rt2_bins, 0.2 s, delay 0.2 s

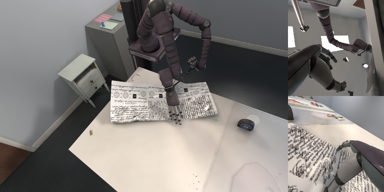R 513 -520 903, 29 13 -95, 55 -83 5, 114, tips 18 -44 126, 22 118 138, 4 171 116, -18 161 111, -41 136 96. L 467 -141 924, 58 -71 40, 67 14 -73, 42, tips 15 -2 139, 15 -82 141, 7 -35 80, -9 -32 70, -22 -31 62. Camera 664 -994 1754, -40 42 -81, 83 54 -13

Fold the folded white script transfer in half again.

0 131 131 128 128 128 120 0 128 128 128 128 128 128 128 128 128 128 128 128 128 128 128 134 128 126 123 147 130 162 128 128 128 128 128 128 128 128 128 128 128 128 128 128 128
